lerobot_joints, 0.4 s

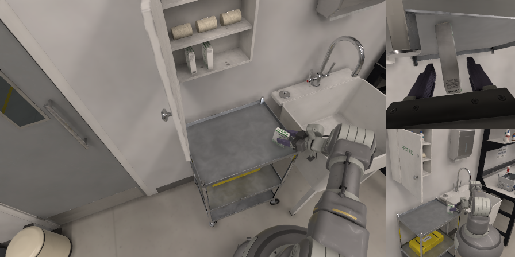R joints 94 90 -4 62 -89 -64 31, 156 -612 76, 85 -28 -45, 31 95 0, 60. Torso joints 351. Camera 188 97 997, 36 -50 -79, -88 -45 -12
{"j1.pos": 94.1, "j2.pos": 90.3, "j3.pos": -4.3, "j4.pos": 62.1, "j5.pos": -89.1, "j6.pos": -63.8, "j7.pos": 31.2, "grip.pos": 63, "t1.pos": 350.6}

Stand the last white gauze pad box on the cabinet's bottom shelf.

{"j1.pos": 94.1, "j2.pos": 90.5, "j3.pos": -4.3, "j4.pos": 61.9, "j5.pos": -89.1, "j6.pos": -63.8, "j7.pos": 31.3, "grip.pos": 28, "t1.pos": 350.6}
